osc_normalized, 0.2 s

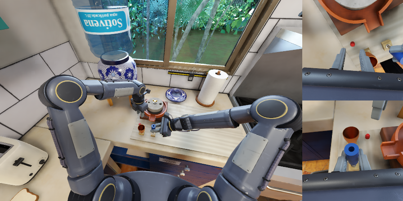R 404 38 90, 7 82 -58, 100 -8 0, 24. L 485 133 127, 0 0 -100, -60 -80 0, 32. Base. Camera 54 9 694, 70 8 -71, 12 -99 0

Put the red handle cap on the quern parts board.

[0.002, 0.006, 0.029, 0.000, 0.000, 0.000, 0.99, 0.053, -0.043, 0.072, -0.001, 0.002, -0.177, 0.42, 0.000, 0.000, 0.000]
